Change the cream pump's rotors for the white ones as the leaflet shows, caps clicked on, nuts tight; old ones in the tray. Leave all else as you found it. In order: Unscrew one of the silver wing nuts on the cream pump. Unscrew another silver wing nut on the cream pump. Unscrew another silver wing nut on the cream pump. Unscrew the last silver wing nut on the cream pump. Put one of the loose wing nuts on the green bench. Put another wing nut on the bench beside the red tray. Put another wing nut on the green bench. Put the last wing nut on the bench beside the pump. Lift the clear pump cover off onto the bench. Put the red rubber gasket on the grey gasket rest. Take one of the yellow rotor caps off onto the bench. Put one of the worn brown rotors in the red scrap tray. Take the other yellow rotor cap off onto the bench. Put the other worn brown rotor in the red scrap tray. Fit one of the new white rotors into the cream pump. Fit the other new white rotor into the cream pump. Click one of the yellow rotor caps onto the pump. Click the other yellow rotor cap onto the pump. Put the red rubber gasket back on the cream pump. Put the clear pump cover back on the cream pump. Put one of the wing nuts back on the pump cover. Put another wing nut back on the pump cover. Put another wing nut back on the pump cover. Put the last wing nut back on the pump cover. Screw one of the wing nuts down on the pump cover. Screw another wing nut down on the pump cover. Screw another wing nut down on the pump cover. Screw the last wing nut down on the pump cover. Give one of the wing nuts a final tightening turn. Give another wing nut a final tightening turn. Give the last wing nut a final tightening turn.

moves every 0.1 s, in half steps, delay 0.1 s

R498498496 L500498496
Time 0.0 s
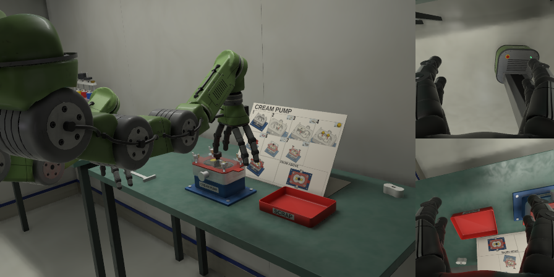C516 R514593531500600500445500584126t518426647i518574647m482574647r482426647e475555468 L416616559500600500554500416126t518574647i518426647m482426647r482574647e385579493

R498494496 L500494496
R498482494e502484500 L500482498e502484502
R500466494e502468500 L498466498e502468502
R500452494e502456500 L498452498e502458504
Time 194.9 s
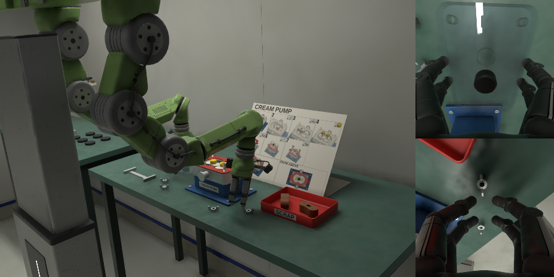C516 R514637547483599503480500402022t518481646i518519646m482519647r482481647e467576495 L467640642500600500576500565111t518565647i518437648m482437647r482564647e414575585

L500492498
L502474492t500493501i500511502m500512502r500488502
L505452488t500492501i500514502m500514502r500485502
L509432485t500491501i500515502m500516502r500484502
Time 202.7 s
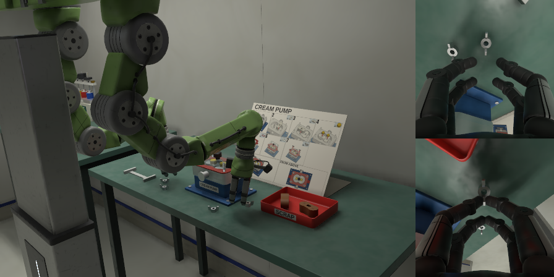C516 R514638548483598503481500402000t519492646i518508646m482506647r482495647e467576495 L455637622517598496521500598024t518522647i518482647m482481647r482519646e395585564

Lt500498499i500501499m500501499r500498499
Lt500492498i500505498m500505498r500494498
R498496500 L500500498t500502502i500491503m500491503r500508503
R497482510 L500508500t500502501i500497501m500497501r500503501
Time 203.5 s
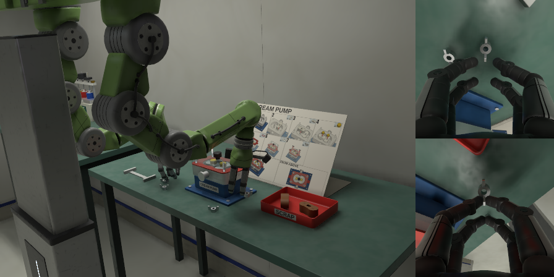C516 R514629554483599503481500402000t519492646i518508646m482506647r482495647e469574497 L455641622517598496521500598021t518519647i518482647m482482647r482518646e395585564

R497416554t500506498i500491496m500489495r500511495 L498514498t500495500m500505500
R497422562t500506497 Lt500495500i500505500m500505500r500495500
R496430570500502500500 Lt500495500i500505500m500505500r500495500
R494446580 Lt500495500i500505500m500505500r500495500
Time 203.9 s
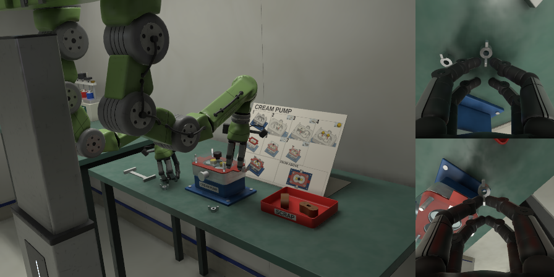C516 R513611569483599503481500402000t519492646i518508646m482506647r482495647e476565509 L454644622518598497521500598009t518513647i518488647m482488647r482513647e394586564

R495460586 Lt500495500i500505500m500505500r500495500
R497472586t500507497i500490496m500488494r500512494 Lt500495500i500505500m500505500r500495500
R496484576502502500500t500508497i500488495m500486493r500514493 Lt500495500i500505500m500505500r500495500
R497502550t500510496i500486494m500484492r500517492 Lt500498499i500503499m500502499r500499499
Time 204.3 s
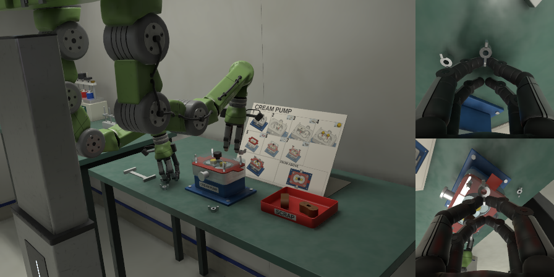C516 R513605585483599502480499402000t519492646i518508646m482506647r482495647e481560519 L454644622518598497521500598001t518508647i518491647m482493647r482508647e394586564

R497516522t500511495i500484492m500482491r500519490 Lt500494497i500511495m500509496r500492496
R498516504t500512494i500482491m500480489r500520489 L498494496t500488494i500519490m500516491r500484492
Rt500511495i500484492m500482491r500518490 L500488498t500485492i500522488m500520489r500480489
Rt500506497i500491495m500488494r500512494 L500480498
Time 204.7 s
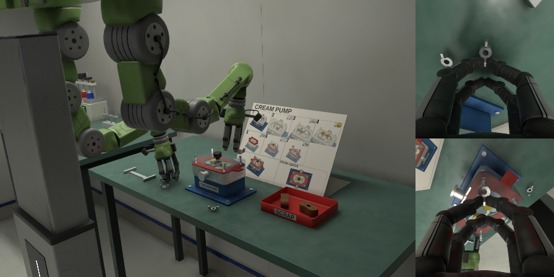C516 R512607590483599503480499402000t519493646i518507646m482506647r482495647e482561525 L454643622518598497521500598000t518508647i518493647m482495646r482506646e394585564

Ri500492496m500489495r500511495 L500476498t500485492i500522488
Rt500505497 L500474498r500481490
L500476500
L500484500
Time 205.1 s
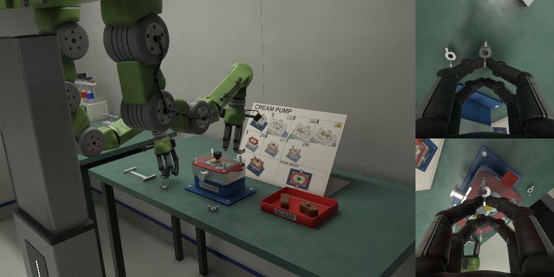C516 R512607590483599503480500402000t519492646i518508646m482506647r482495647e482561524 L454638622518598497521500598000t518507646i518493647m482495646r482506645e394585564

hold
hold
hold
R498504498
R498510498
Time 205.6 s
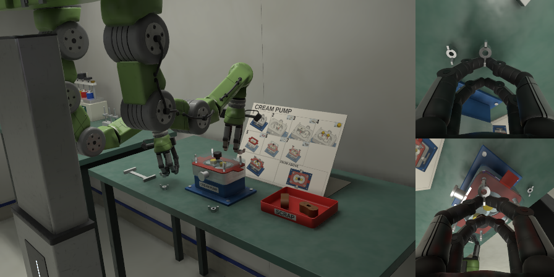C516 R512607590483599503480500402000t519492646i518508646m482506647r482495647e482561524 L455637622518598497521500598000t518507646i518493647m482495646r482506645e394585564

R498512498
R498510498
R500510498
R500510498500502500500
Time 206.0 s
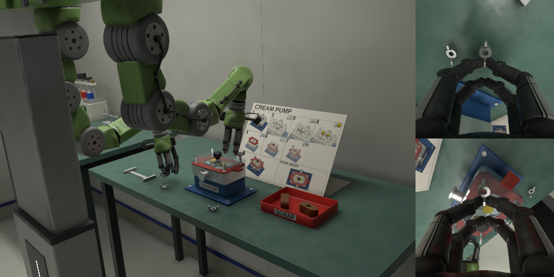C516 R512610590483599503480500402000t519492646i518508646m482506647r482495647e482562524 L455637622518598496521500598000t518507646i518493647m482495646r482506645e395585564

R500508500500514500500
R500506504500526500500
R500504506500532500500
R500502506500532500500
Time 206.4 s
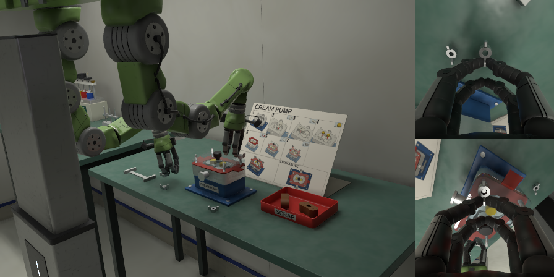C516 R513612591484599505467499406000t519492646i518508646m482506647r482495647e482564524 L455637622518598497521500598000t518507646i518493647m482495646r482506645e395585564

R502498506502532500500t500506498i500490496m500488494r500512494
R502500506502530500500t500505498i500491496m500490495r500510495
R502500502500520500500t500502500i500497499m500497499r500503499
Rt500499500i500501500m500501500r500499500
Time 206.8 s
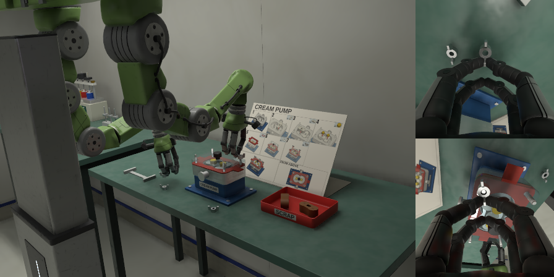C516 R513612593485598509447500415000t518492646i518508646m482506647r482495647e482566523 L455637622518598497521500598000t518507646i518493647m482495646r482506645e395585564

Rt500498500i500501500m500501500r500499500
Ri500502500m500502500r500498500
Rt500497500i500502500m500502500r500498500
Rt500494500i500506500m500507500r500493500
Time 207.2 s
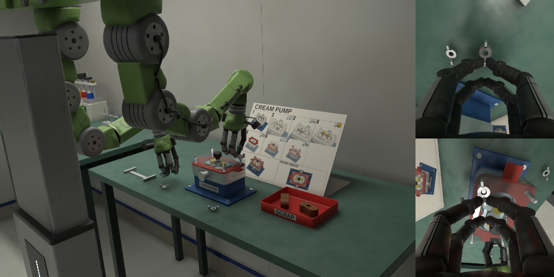C516 R513612593485599509446499416004t518490646i518510646m482508647r482493647e482566524 L455637622518598496521500598000t518507646i518493647m482495646r482506645e395585564

R498498498t500491500i500508500m500510499r500489499
Rt500494500i500506500
Rm500505500r500494500
L500496498
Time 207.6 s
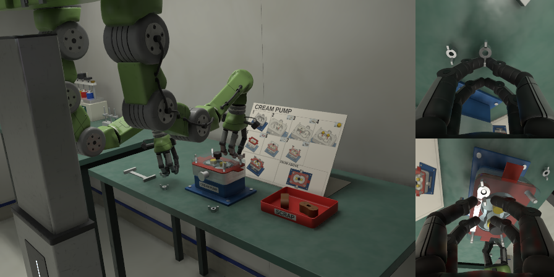C516 R513612593485599509446499416019t518482646i518517646m482517646r482483646e482566524 L455637622518598497521500598000t518507646i518493647m482495646r482506645e395585564

R500492498 L512482495
R500482498t500500501 L528464492
R500472498 L546446491
R498466494t500499501i500501501m500501500r500499500 L557432489
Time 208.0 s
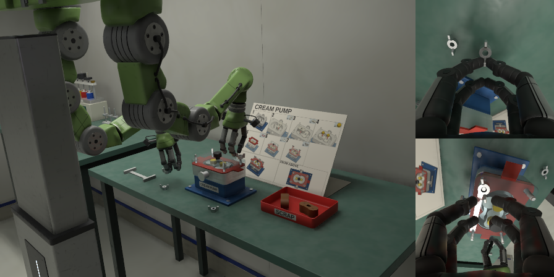C516 R513610593485599509446500416020t518482646i518518646m482518647r482482647e482566524 L459632621518598497521500598000t518507646i518493647m482495646r482506645e396584565

R487470483500496500500t500499500i500501500 L563424487
R474480465500490500500i500501500 L569422486
R459488444500484500500 L575428486
R446494429500480500500 L583436483
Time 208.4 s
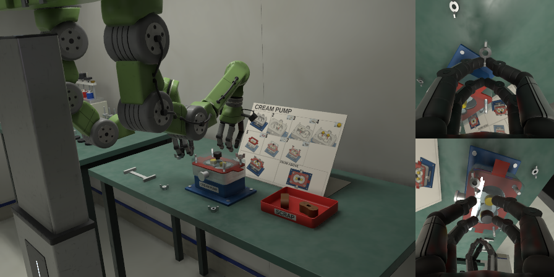C516 R510604588485599509450500414022t518481647i518519647m482519647r482481647e480564521 L473617619518598497521499598000t518507646i518493647m482495646r482506645e404580572

R439504419500476500500e452496429 L591444483
R437518415498476500500 L593452483
R442540421498478502500 L591464485
R450562431498480502500 L581478486
